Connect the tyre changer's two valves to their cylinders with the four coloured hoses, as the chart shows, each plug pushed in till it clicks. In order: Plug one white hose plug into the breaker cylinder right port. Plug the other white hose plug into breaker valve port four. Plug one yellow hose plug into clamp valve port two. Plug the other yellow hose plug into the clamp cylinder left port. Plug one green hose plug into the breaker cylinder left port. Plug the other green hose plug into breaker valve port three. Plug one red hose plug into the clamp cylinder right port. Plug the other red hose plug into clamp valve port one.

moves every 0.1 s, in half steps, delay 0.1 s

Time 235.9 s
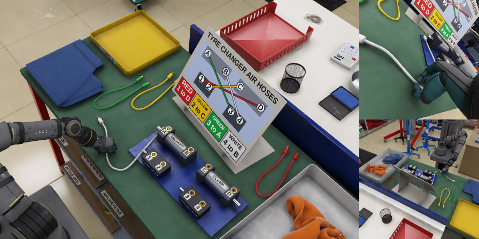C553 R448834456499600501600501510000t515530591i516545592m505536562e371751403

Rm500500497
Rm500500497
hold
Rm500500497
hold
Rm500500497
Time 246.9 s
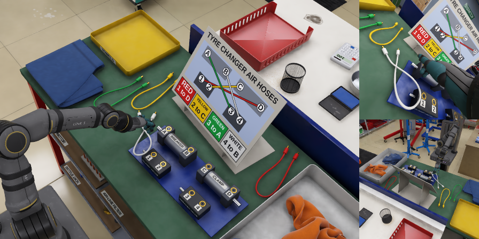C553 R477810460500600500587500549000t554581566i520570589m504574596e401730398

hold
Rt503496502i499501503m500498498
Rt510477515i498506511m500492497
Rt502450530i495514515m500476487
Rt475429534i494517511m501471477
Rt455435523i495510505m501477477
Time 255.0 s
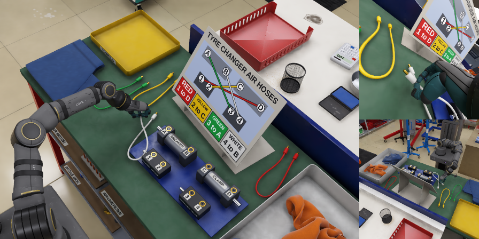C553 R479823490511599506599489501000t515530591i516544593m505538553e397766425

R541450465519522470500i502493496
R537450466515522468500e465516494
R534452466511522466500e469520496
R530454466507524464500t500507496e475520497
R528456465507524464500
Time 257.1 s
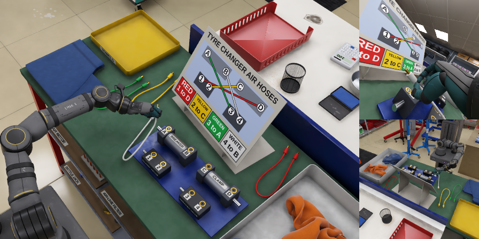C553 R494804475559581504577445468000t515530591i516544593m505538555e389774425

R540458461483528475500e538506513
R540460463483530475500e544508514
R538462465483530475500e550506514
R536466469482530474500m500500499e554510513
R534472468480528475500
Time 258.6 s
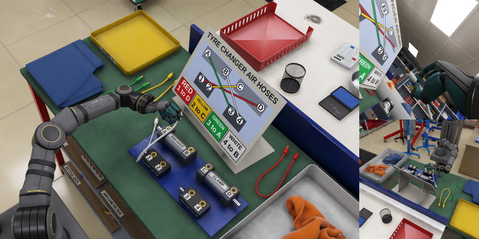C553 R512787458569548445549414486000t515530591i516545593m505538553e412774429

R522490483459506509500e517500499
R520492484459506509500m500499501e519494498
R519494485458506508500
R519494488458506508500m500500501
R515496490459504509500
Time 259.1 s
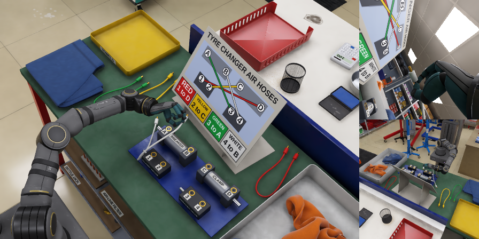C553 R515785454563534431554416508000t515530591i516544593m505537555e416774429

R514498492461504508500
R509500493465504507500
R508500494472504507500
R505500496482504504500
hold
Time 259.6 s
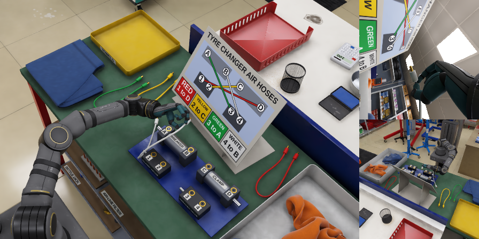C553 R517785453560519422558423526000t515529591i516544593m505537556e416776429

hold
hold
hold
Rt500506497
hold
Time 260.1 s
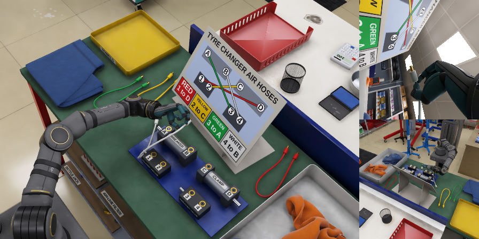C553 R518785453559516421559425529000t515529591i516544593m505537556e417776429

hold
hold
Rm500500499
hold
Ri501494497
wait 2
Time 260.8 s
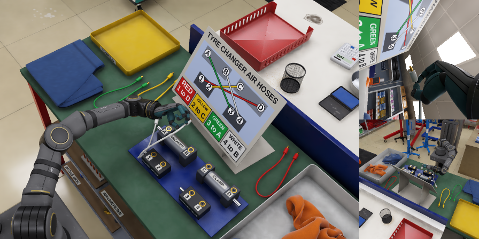C553 R518785453559516421559425529000t515529591i516544593m505537555e417776429

Rt500507497m500500499
Ri501494496
R502500496497498502500
R502504496493496508500m500501499
R505506496487494513500
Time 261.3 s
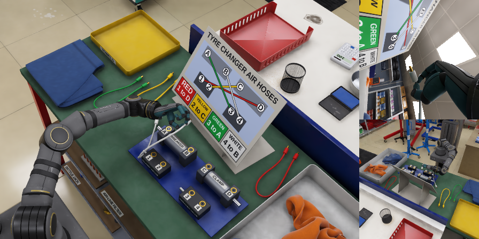C553 R518785453559516421560426530000t515529591i516544593m505537554e416776429

R505510496481490518500
R506510495476488521500e478474497
R508512494475488523500t500508496i501493496m500500499
R508512494475488523500
R508514494473486524500
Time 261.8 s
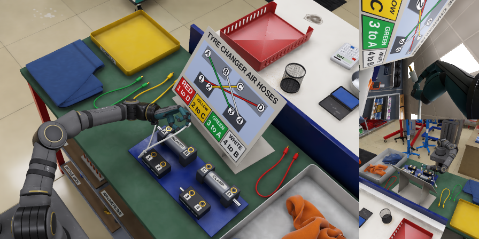C553 R519787452563512423566439544000t515529591i516544593m505538553e412772428

R509514495473486524500
R508514494473486524500t500506497i501495497
R509512493473488524500t500505497m500500502
R509514493473488524500m500499502
R509512493473488524500t500505498i501495497m500499503
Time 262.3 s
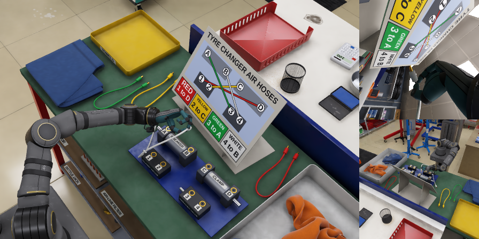C553 R520789451568508427569460560000t515529591i516544593m505538554e408767427

R509512493473486524500e494466489
R509512493476486524500
R509512493476486524500
R509512493473488524500
R508512494473488524500
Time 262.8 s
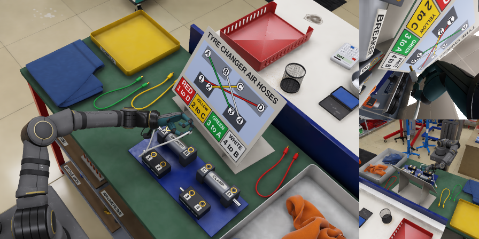C553 R522792450573507432568482571000t515529591i516545593m505537556e408761425

R509512495473488524500
R509512495473486524500
R511512494473486524500
R509512493473486524500
R508512494473486524500
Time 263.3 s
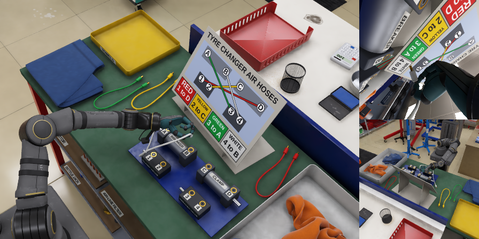C553 R524794450577506436564504577000t515529591i516545593m505537556e408757423

R508512494473488524500
R508510494479488522500
R508508497481490518500
R506506498487494513500
hold
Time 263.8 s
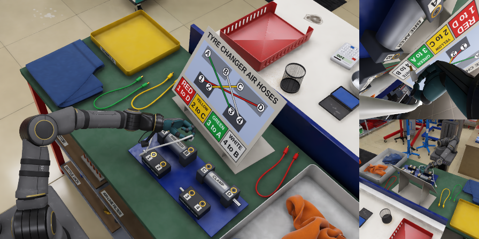C553 R525796449581508441555525580000t515529591i516545593m505537556e411751420

hold
hold
hold
R502502499497502500500
R502504499494506499500
R502510499490510497500
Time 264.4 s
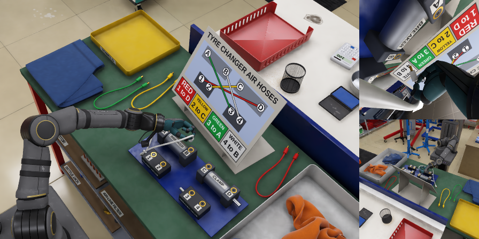C553 R525797449581508442555528579000t515529591i516545593m505537556e412750420

R503514498489514496500
R503518498488518497500
R503518498486520496500
R503518498485520497500
R503520498485520497500
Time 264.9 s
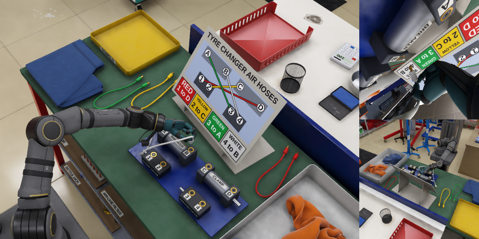C553 R525799449574501433563532570000t515529591i516545593m505537556e416755422

R503520498485520497500e518544519
R503520498486518496500
R503516498488516497500
R503512498490512497500e510536513
R502508496
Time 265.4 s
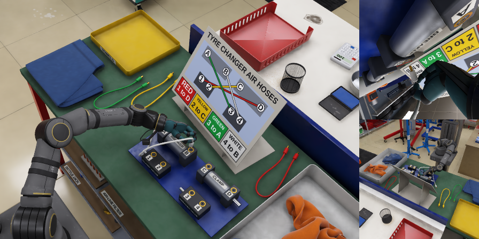C553 R525803449566493425572536560000t515529591i516545593m505537556e419761425

R502504499497504500500
hold
hold
hold
hold
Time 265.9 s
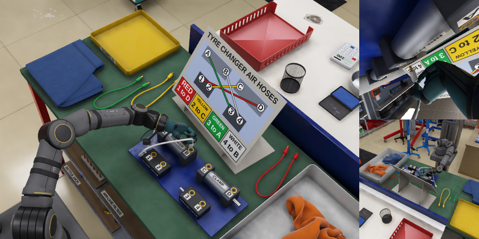C553 R525804448563491423574538556000t515529591i516545593m505537556e420764426

R503500498499500498500
R506502498499500496500
R509504498498500494500
R509506498498500494500
R506508498498500494500
R503508498
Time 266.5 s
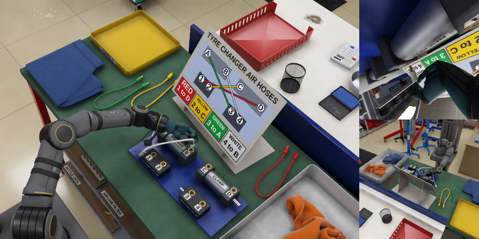C553 R526804448563488423575536556000t515529591i516545593m505537556e420766426

R502508499
R500506500
R502506499
hold
R503504498
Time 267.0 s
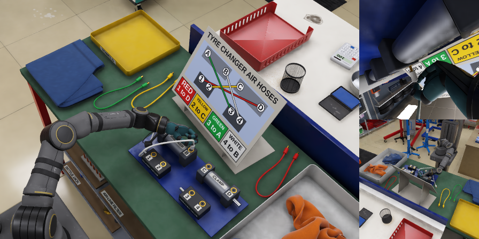C553 R526806448563487423575535555000t515529591i516545593m505537556e420768427

R502506499
R502500499t500506497i501494496
Rt500507497m500500499
hold
hold
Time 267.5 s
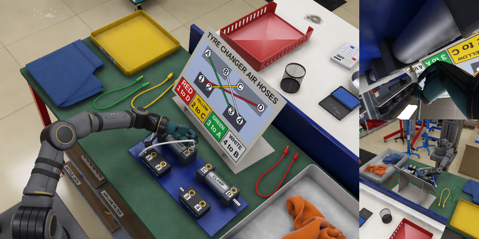C553 R527806448563487423575535555000t515529591i516545593m505537555e421768427

Rm500501499
hold
Ri501493496
R500500497t500508496m500500499
R500502497i502492495
R499502498t501509496
R497502500
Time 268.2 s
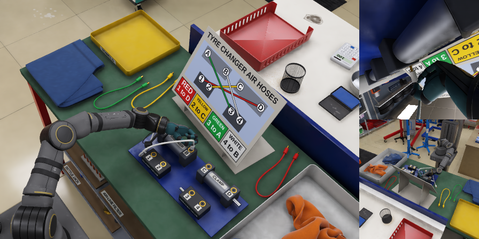C553 R526806448563487423575535556000t516530591i517545593m505538553e420768427

R497500502
R497500505
R497500505
R497500505
hold
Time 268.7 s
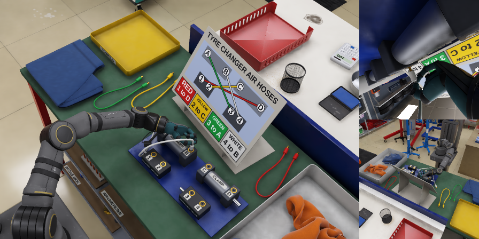C553 R526806449563487423575535556000t516530591i518545593m505538553e420769427

R497500500
R499500498
hold
hold
hold
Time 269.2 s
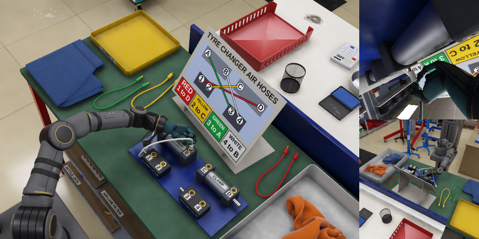C553 R525806450563487423575535556000t516530591i518545593m505538553e420769427

hold
hold
hold
hold
hold
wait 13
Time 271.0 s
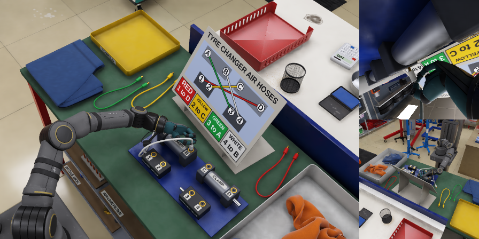C553 R525806450563487423575535556000t516530591i518545593m505538553e420769427

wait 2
R502500499501500502500
R502502499505500503500
R502502496508500507500
R502504496509500508500
R502506496509500508500
R502508499509500508500
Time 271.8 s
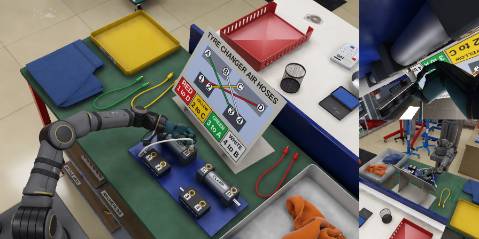C553 R525806449563491423575535557000t516530591i518545593m505538553e420767427

R502508499509500508500
R502508499509500508500
R500508497509500508500
R500510497510500510500
R500510497509500508500
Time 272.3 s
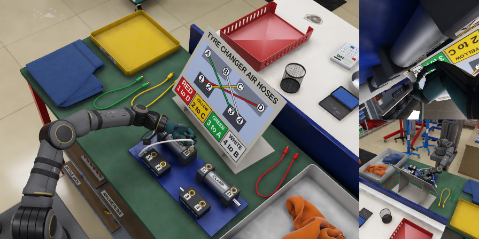C553 R525807449563498423573535559000t516530591i518545593m505538553e421765426

Re496502501
R500512497
R500512500
R500514500
hold
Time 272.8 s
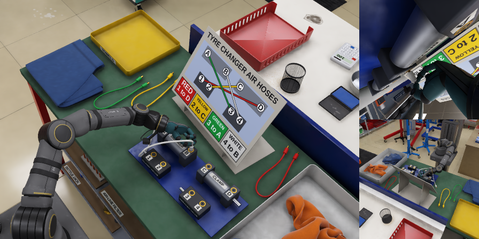C553 R525808449563503423572534560000t516530591i518545593m505538553e420765426

R502512499
hold
hold
hold
R502504499
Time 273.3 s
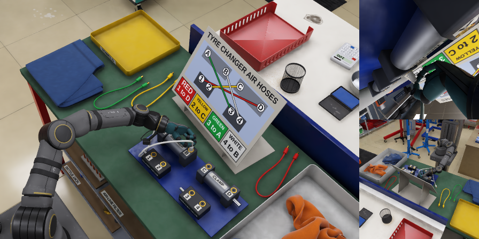C553 R526809449563503423572535560000t516530591i518545593m505538553e420765426

R500500497
R500498497
R500496497
R500496497
R499496498
hold
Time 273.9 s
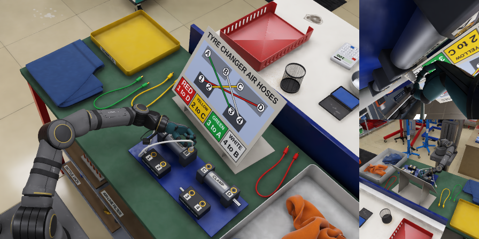C553 R525808449563503423572535560000t516530591i518545593m505538553e420765426

hold
hold
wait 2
Rt499506496i499492494
Rt499500498i499499496m500499504
Rt498493499i498509498m500500506
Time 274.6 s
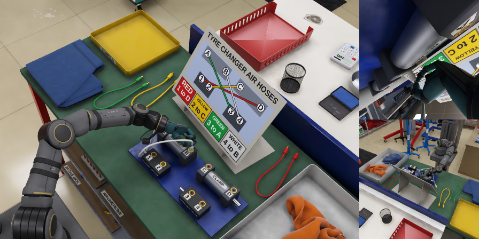C553 R525808449563503423572535560000t516530591i517545593m505538553e420765426

R502496499t499490501i498513499m500499508
Rt498489502i498513500m500500505
Rt499494500i499506500m500500503
Rt500498499
Rt500500499m500500501
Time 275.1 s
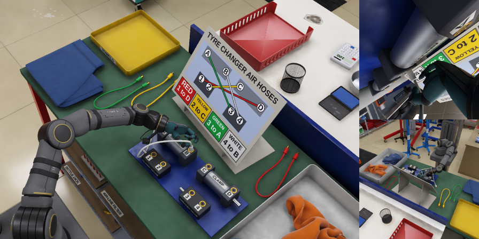C553 R525808449563503423572535560016t514520591i514559591m505537561e420765426

R498496504
R491490515
R483482526503500498500
R474474538508502491500
R473470540516504485500t499499500
R474466535523506477500
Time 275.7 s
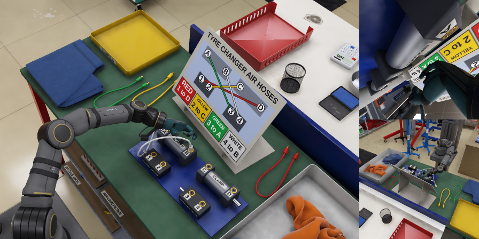C553 R523805453563504422573532561015t515521590i514559591m505537562e419765426

R481470525523506477500
R487480513
hold
hold
hold
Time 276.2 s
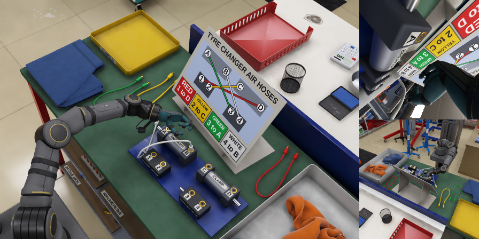C553 R519801457561505421577517561016t514520590i514559591m505537562e416767427

hold
R498490504510502490500
R496482508521504481500
R493474511529506472500
R492472509531508468500
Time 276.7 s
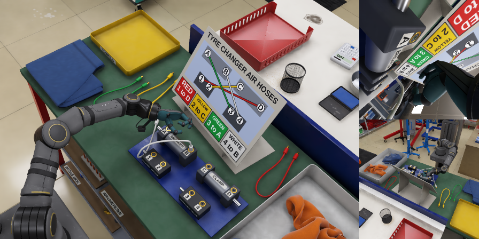C553 R519800458560507421579509561016t514520590i514559591m505537562e416768427

R490472510532508467500
R490476510532508467500
R492478509532508467500e501524504
R492482509532508467500
R489486509532508467500
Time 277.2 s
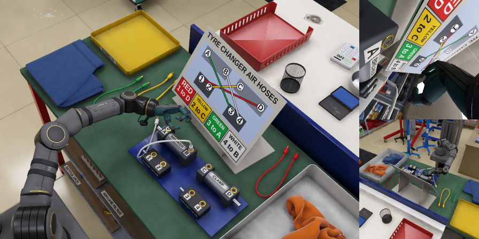C553 R517795460558511419580475554016t514520590i514559591m505537562e415774429

R487490510532508470500
R484494512535508477500e516514500
R481494515539508485500t501502500i500498500
R478496517542506492500t500501500i500499500
R475498517545506495500t500504499i500497499m500500498
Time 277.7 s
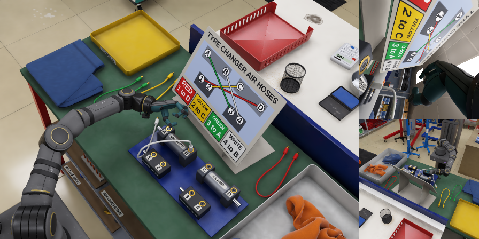C553 R513794463556523420578452541014t514521590i514557591m505537562e417777429

R474500518546506497500t500502500i500499500m499500500
R472502520547506498500i500498500m500500499
R472502522547506501500i500499501m500500501
R470504524547506501500i500499500
R469504525547506501500t501503499i501496499m500500499
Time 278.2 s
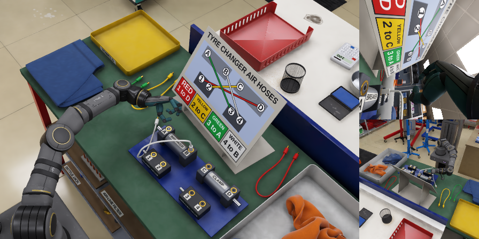C553 R508795467554543428578442523011t514523590i514556592m505537562e418776429

R467506523546506500500t500501500i500499500m500500501
R469508522546506500500m500500501
R469512519547506501500i500502501
R471514521545504505500i500501500
R471518518544502511500e488470494
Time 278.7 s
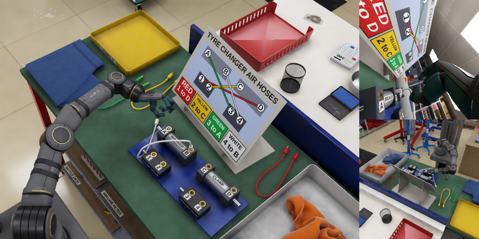C553 R502797472551564443579438501010t514524590i515555592m505536562e418775429

R474522518542500518500
R475530520539498523500
R478538520538496526500
R477546523537494527500
R477554523538494529500
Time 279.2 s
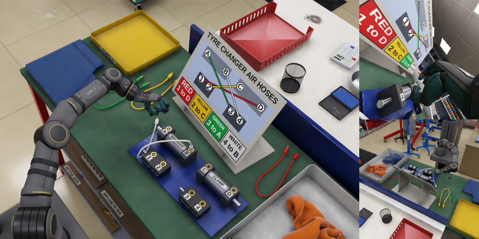C553 R496804477542583463586450486010t514524590i515555591m505536563e416769428

R477560523538494529500
R479566522538496529500e485482497
R482568522537496527500
R486562518531496524500
R488550514526496520500
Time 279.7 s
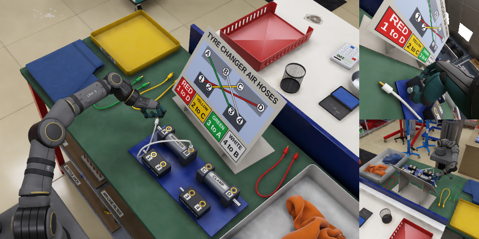C553 R492817483527595486593471480010t514524590i515555591m505536563e413765427

R493532508518498514500
hold
hold
hold
hold
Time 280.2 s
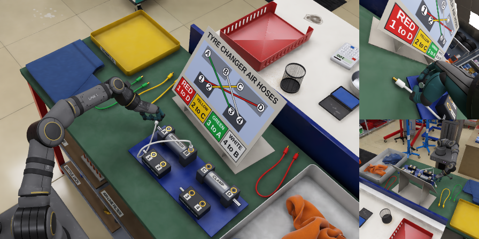C553 R490822485520598496596480478010t514524590i515555591m505536563e412763426

hold
R502502499500498503500
R503506500498498504500
R504510499496496508500
R504512499496496508500e511510504
R507512499496496511500
R506514501496496511500
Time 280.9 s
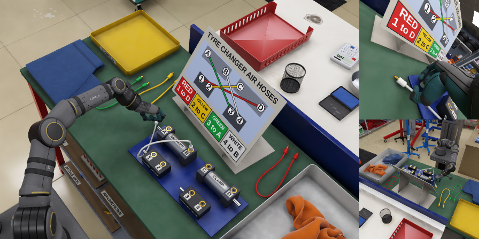C553 R490824485516599494597483481010t514524590i515555591m505536563e414764426

R504514499496496511500
R504514499497496510500
R504514499497496510500e508510504
R504516499
R503516500498498507500
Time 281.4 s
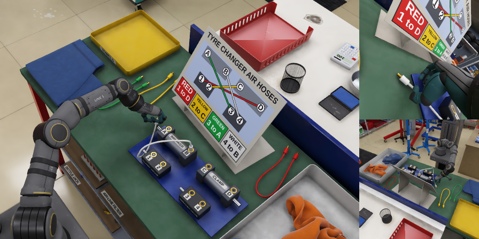C553 R491826485510599493598489483010t514524590i515555591m505536563e416765427

R502516499499498506500
R502516499
R503516498
R503516498
R503516498
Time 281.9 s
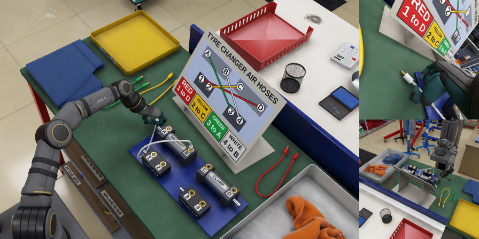C553 R491830485507599492598492484010t514524590i515555591m505536563e417767427

R500516497
R500516497
R499512498
hold
hold
